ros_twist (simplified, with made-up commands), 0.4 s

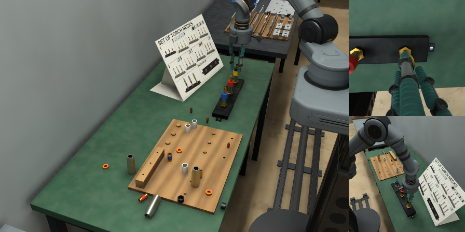R 431 -346 112, 0 0 -100, 68 -73 0, 29. Base. Camera 165 1161 892, 29 -76 -58, -93 -36 0

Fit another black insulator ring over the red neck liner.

twist: {linear: {x: 0.000, y: 0.018, z: 0.108}, angular: {x: 0.00, y: 0.00, z: 0.00}}
gripper: {position: 0.035}
cmd_vel: {linear: {x: 0.000, y: 0.000}, angular: {z: 0.000}}
